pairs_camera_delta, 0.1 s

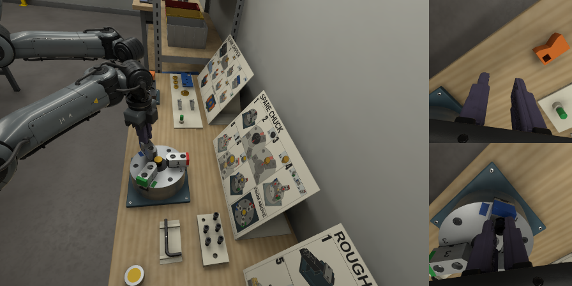R -223 -20 706, -10 71 69, 33 -63 70, 13. L -297 -143 834, -15 70 70, 56 -52 64, 30. Base. Camera 663, 15 -70 -70

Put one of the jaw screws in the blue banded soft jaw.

R: position x=-1 y=+6 z=+5 rotation rx=+0.1 ry=+0.1 rz=+0.0 grip=+15 | L: position x=+0 y=+0 z=+0 | base forward=+0 left=+0 turn_left=+0.0
